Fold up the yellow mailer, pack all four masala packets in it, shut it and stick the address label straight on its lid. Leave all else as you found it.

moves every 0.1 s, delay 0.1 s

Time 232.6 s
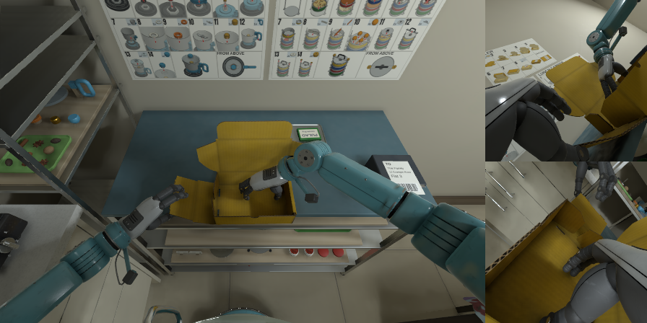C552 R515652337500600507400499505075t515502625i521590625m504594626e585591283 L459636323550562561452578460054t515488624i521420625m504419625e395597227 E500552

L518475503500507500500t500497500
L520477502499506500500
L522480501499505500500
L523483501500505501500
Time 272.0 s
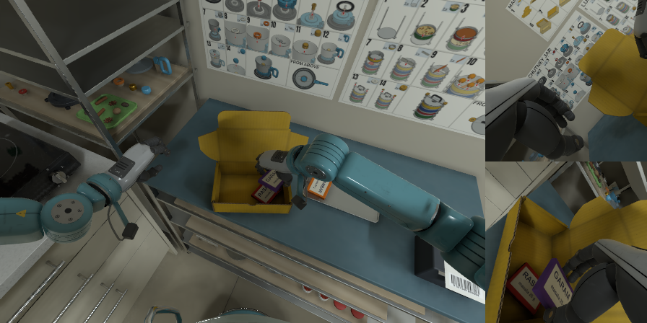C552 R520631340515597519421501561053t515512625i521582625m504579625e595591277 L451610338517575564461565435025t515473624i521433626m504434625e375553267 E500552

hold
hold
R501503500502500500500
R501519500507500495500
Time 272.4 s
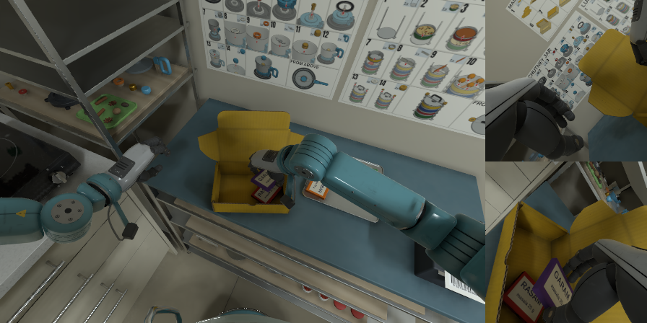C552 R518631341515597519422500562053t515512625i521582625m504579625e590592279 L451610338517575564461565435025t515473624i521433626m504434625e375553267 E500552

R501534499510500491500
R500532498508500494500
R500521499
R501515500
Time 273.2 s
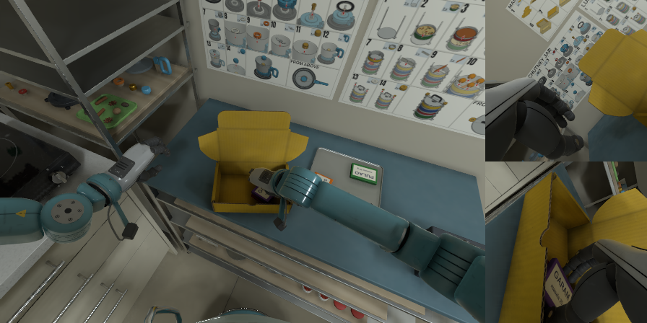C552 R519647341523593530422500562053t515512625i521582625m504579625e587597273 L451610338518575564461565435025t515473624i521433626m504434625e375553267 E500552

hold
R500500500500500499500t500508499i499493499m501500500
Rt500503500i500498500m501500500
R500500500t500499500i500501500m500501500
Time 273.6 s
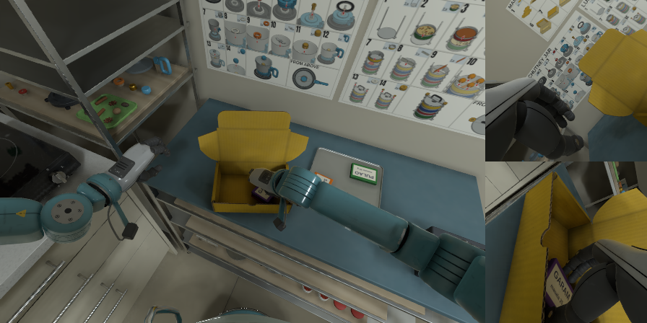C552 R519647341524592530422500562054t515512624i521582625m504579624e587598273 L451610338518575564461565435025t515473624i521433626m504434625e375553267 E500552

Rt500499500i500501500
Rt500498500i500502500m499502500
Rt500498500i500502500m500503500
Rt500494500i500506500m500507500
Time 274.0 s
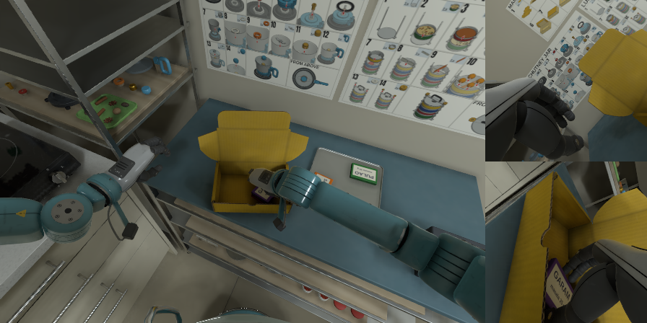C552 R519647341524592530422500562057t515510624i521585625m504581624e587598273 L451610338518575564461565435025t515473624i521433626m504434625e375553267 E500552

Rt500493500i500506500m500509501
Ri500504500m500507501
hold
R500501500
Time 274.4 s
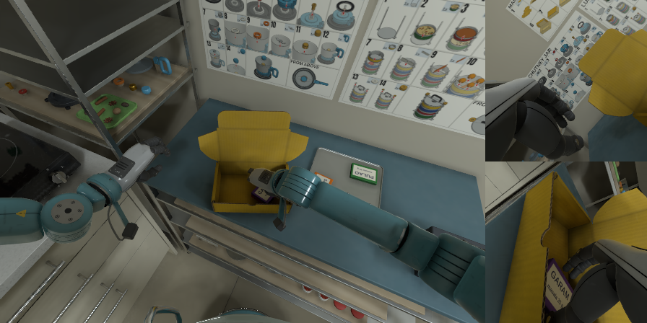C552 R519647341524592530422500562071t515504625i521590625m504589625e587598273 L451610338518575564461565435025t515473624i521433626m504434625e375553267 E500552

R500504500498500502500
R501507500495500504500
R502508501494500505500
R501508501495500504500
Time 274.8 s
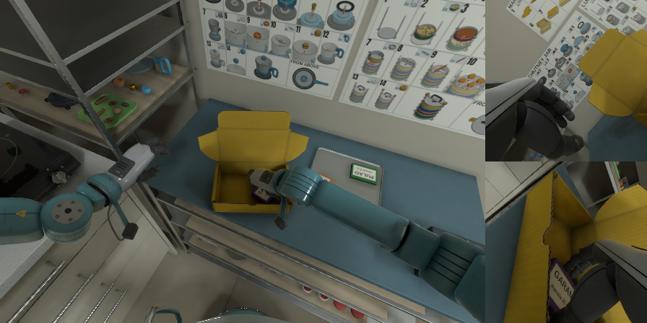C552 R519649340521595525422500562072t515503625i521590625m504590625e587597273 L451610338518575564461565435025t515473624i521433626m504434625e375553267 E500552

R498505502497500502500
R495501504
R494500505
R494500504
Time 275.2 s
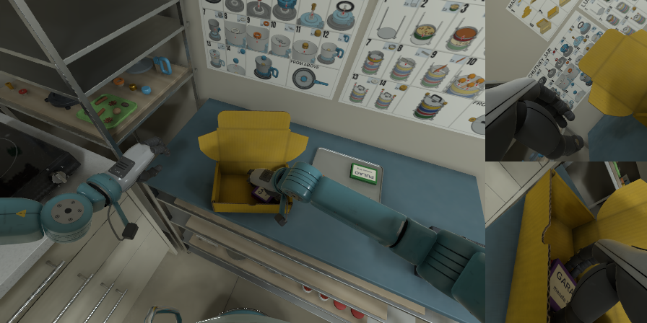C552 R518651342518596522422500562072t515503625i521590625m504590625e587597274 L451610338517575564461565435025t515473624i521433626m504434625e375553267 E500552

R499496500
R503490497500500501500
R504477497497500503500e513490506
R503465498494500505500
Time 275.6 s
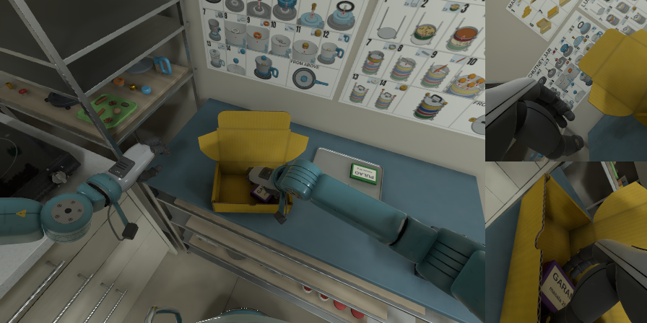C552 R517648341517596521422500562072t515503625i521590625m504590625e587596275 L451610338518575564461565435025t515473624i521433626m504434625e375553267 E500552

R501458499493500506500
R504460499493500505500
R523473496494498503500
R543487494497497502500
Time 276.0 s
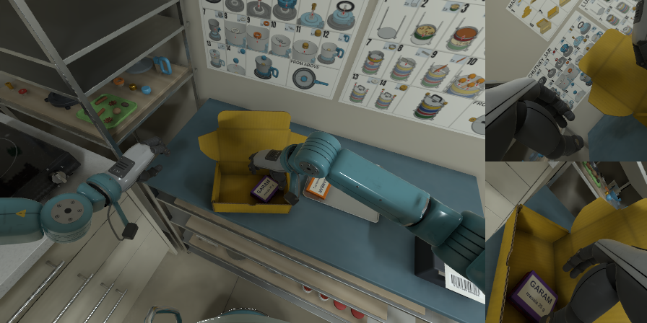C552 R519631340509599512421500562072t515503625i521590625m504590625e592590279 L451610338518575564461565435025t515473624i521433626m504434625e375553267 E500552

R554494493498497501500
R555495492498497501500
R553497493498496501500
R552500496498496501500
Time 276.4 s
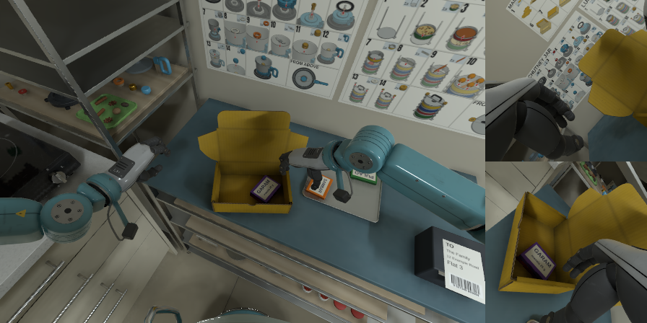C552 R541628337507599510418500558072t515503625i521590625m504590625e609583272 L451610338518575564461565435025t515473624i521433626m504434625e375553267 E500552

R553506502496497502500
R550512509495497503500
R538517521494497504500
R523516528494498504500
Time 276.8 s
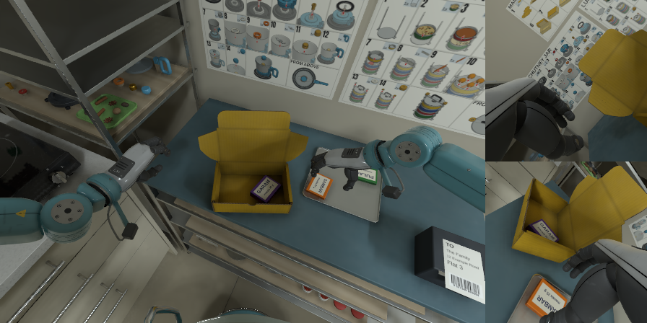C552 R563632339503600505416500554072t515503625i521590625m504590625e619575265 L451610338518575564461565435025t515473624i521433626m504434625e375553267 E500552

R509510520
R502504507
hold
hold
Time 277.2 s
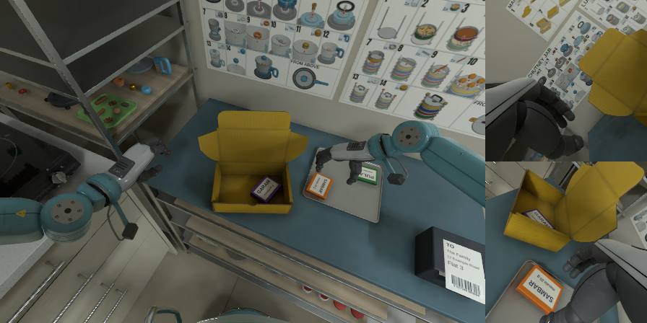C552 R566635345500600500415500552072t515503625i521590625m504590625e615577270 L451610338517575564461565435025t515473624i521433626m504434625e375553267 E500552

R492516501
R484530501
R486529500
R494519500
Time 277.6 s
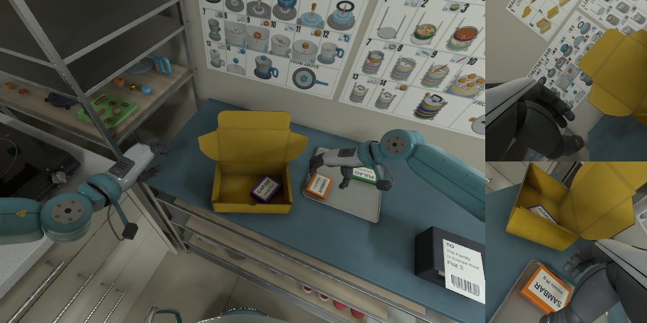C552 R562643346500600500415500552072t515503625i521590625m504590625e612580271 L451610337517575564461565435025t515473624i521433626m504434625e375553267 E500552

R498514500
R500513500
R503509498
R506504496
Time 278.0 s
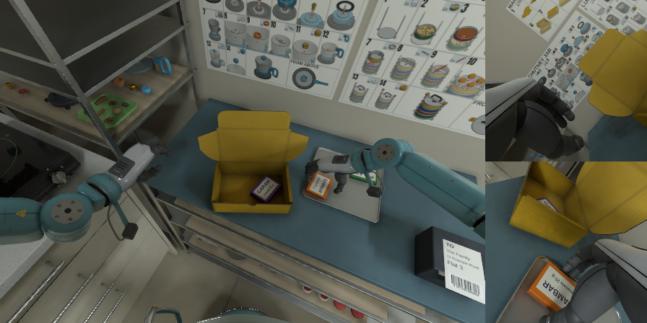C552 R562649346500600500415500553072t515503625i521590625m504590625e609583272 L451610337518575564461565435025t515473624i521433626m504434625e375553267 E500552

R506502496
R505503497
R505504498
R505504498
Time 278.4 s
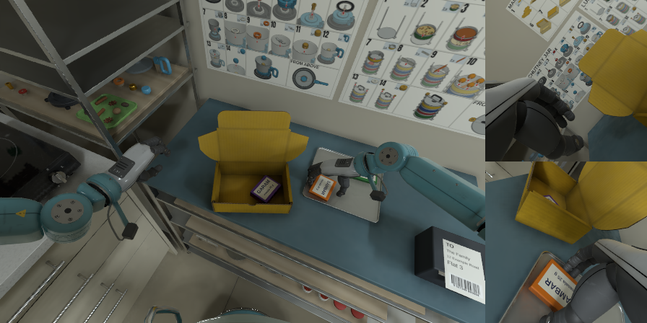C552 R564651344500600500415500553072t515503625i521590625m504590625e610583270 L451610338518575564461565435025t515473624i521433626m504434625e375553267 E500552

R503503498
hold
Rm501499500
hold
Rt500502500i500497500m500497500
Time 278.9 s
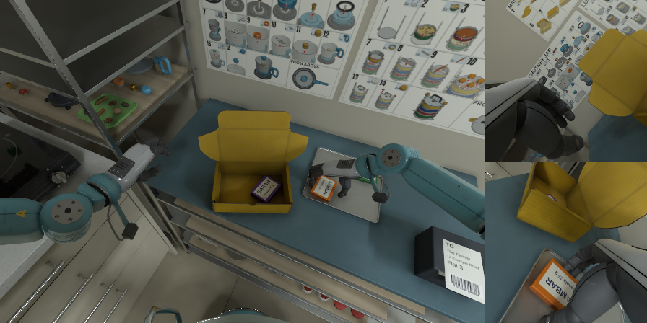C552 R565651344500600501415499553073t515503624i521590625m504592625e611583269 L451610338518575564461565435025t515473624i521433626m504434625e375553267 E500552

Rt500505500i500495500m500495500
Ri500495500
Rt500505500i500495500m500495500
Rt500505500i500495500m500495500
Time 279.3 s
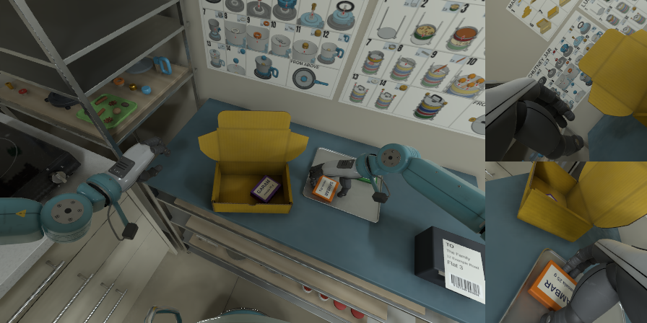C552 R565651344500600501415500553067t515505624i521586625m504589625e611583269 L451610338518575564461565435025t515473624i521433626m504434625e375553267 E500552

Rt500505500i500495500m500495500
Rt500505500i500495500m500495500
Rt500505500i500495500m500495500
Rt500505500i500495500m500495500
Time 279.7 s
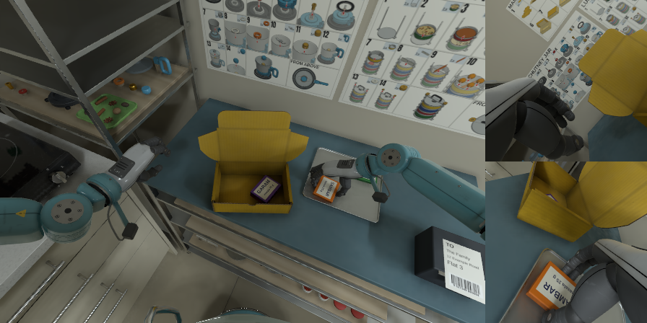C552 R565651344500600501415500553059t515509624i521583625m504583625e611583269 L451610338518575564461565435025t515473624i521433626m504434625e375553267 E500552

Rt499500500i500495500m500500501
Rt500503500i500498500
Rt500508500i500497500m500499500
Rt501512500i500495500m500498500
R500500500t501512499i500494499m500497499
R501486500i500493499m500496499
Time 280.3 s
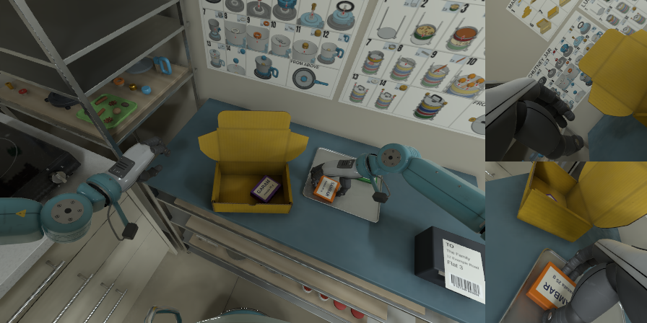C552 R565651344500600501415500553056t515511625i521581625m504582625e611583269 L451610338518575564461565435025t515473624i521433626m504434625e375553267 E500552

R501469498i500492499m500495499
R501459488500503500500
R496459479500507500500
R479469482500510500500
